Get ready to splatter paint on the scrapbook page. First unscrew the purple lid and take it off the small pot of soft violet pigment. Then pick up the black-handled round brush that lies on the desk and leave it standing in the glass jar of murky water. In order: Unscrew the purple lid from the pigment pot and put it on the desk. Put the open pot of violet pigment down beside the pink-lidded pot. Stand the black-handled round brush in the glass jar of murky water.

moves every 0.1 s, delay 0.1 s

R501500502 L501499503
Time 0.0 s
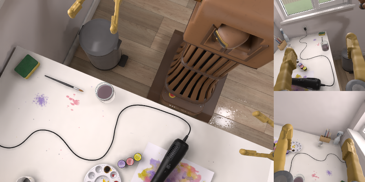C579 R474659322464508407407497536100e474708425 L581691257408506538538496592100e685646280

R499502493 L500505500499498497500
R499508478501501499500 L498514497499494493500
R499517462502502498500 L495524494498490489500
R500524449503502498500 L494532492497487485500
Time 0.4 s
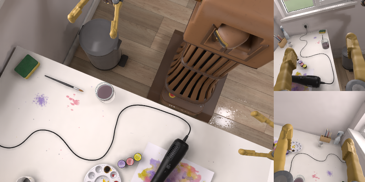C579 R473661316463509407407498537100e472705423 L581695256406512533533494594100e684645280

R501528443503503498500 L493537491497486483500
R502530440503503497500 L493539490497485481500
R503532439502503497500 L493539490497485481500
R505534439503503497493 L493538491496484481500
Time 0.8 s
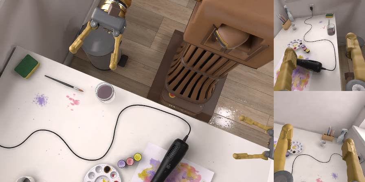C579 R473671296461513409408499540100e466692413 L578707252407532517516493598100e680642281

R507537441505505495500 L492536492496484481500
R509539443509508492490 L490534494496484481500
R511541444511511490500 L488531496497484481500
R514543446513513489493 L486529499497484481493
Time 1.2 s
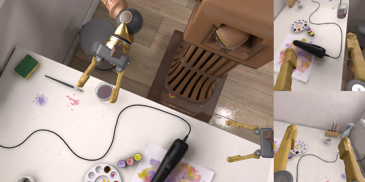C579 R475684276455524414412503547086e463677392 L574719250414552499497495600100e675641280

R515542452513513489500e512470408 L480528507498487485500
R514537460511511490500 L480521509497489493500e507560462
R513532466510510491500 L482515507496489499500e519582459
R514531467509509492493 L484509502495487505492e514587465
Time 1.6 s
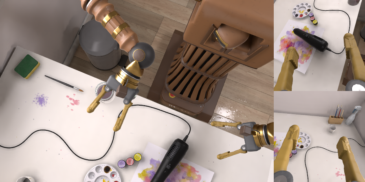C579 R479697261448541425419505559079e466668368 L567726251422561487483500599093e678656271

R515535463511511491500 L476506503493485510500e497584470
R515541457512512489493 L467502507492483514491e479579474
R517545452513513488500 L459497510491482516500e464571476
R519546451514513487493 L455493515491482517492
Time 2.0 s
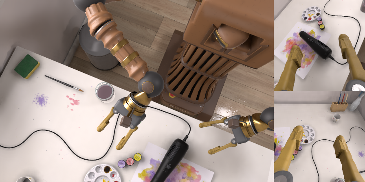C579 R483710247444556439429506570065e474667347 L558729252420551468466505594076e675682262

R519545452514513487500 L452489519491482518500
R519546454514513487494 L451490521491483518491
R519544455513513488500 L451490521491483518500
R518539460511511489497 L452490521491483517493
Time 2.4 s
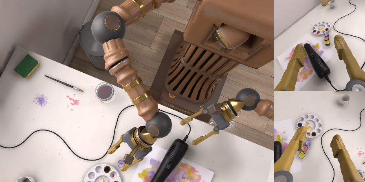C579 R489725230445573458441502581051e490672325 L542726258420532448447505585059e654698258

R516531469509509491500 L454490522492483516500
R511522480506506494500 L458491521492485515496
R507513491 L466493518493488512500
R503505498501501498500 L476495514495491509500
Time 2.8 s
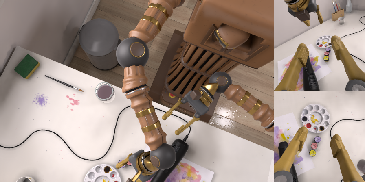C579 R493734221448580470449499586048e503679314 L528723264427514433432501574048e631708263

L486496509
hold
hold
hold
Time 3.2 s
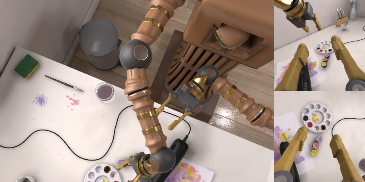C579 R493735220449581470449500586048e504680314 L524722265430509429429500571048e625710265

L500499502499500500500
hold
hold
hold
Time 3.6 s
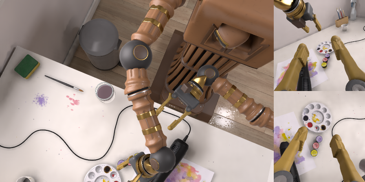C579 R493735220449581470449500586048e504680314 L524722265430509429429500571048e625710265

hold
L501499502
R502498505 L501499503
hold
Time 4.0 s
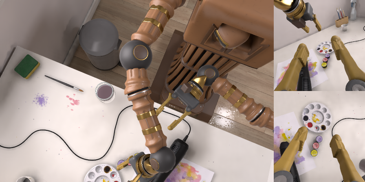C579 R493734220449581470449500586048e504679314 L524722265430509429429500571048e625710265

hold
hold
hold
R501500504e515516491 L501500502e503502498
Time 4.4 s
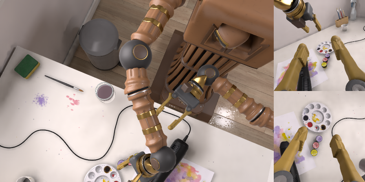C579 R493734221449581470449500586048e504679314 L524722266430509429429500571048e625710265

R501504504e515520491 L501504502e503506498
R501512504e515527491 L500512502e503513499
R501520503e516532490 L500520502e503520500
R501526504e516535490 L500526502e503525500
